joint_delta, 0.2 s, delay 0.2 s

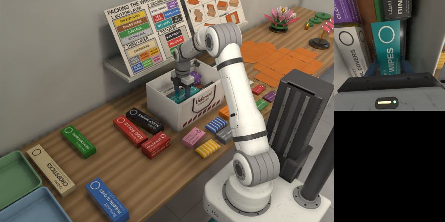R joints 114 39 91 0 52 68, -173 -527 121, 2 5 -100, 2 100 5, 58. Torso joints 481. Base. Camera 657 221 986, -53 -54 -65, -72 70 0

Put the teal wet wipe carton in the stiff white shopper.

R505500536485493505491
